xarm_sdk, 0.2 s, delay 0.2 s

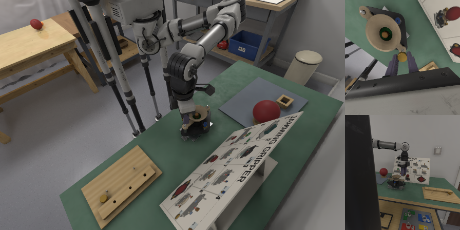R 609 -150 136, 1 0 -100, 86 -51 0, 24. Base. Camera 887 -409 618, -51 38 -77, 67 73 -9
arm.set_servo_cartesian([608.6, -150.0, 135.5, 179.8, -0.4, 59.7])
arm.set_gripper_position(183)
base.move(0.0, 0.0, 0.0)

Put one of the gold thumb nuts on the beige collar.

arm.set_servo_cartesian([608.1, -150.8, 113.1, 179.8, -0.4, 59.6])
arm.set_gripper_position(108)
base.move(-0.1, -0.2, 0.0)
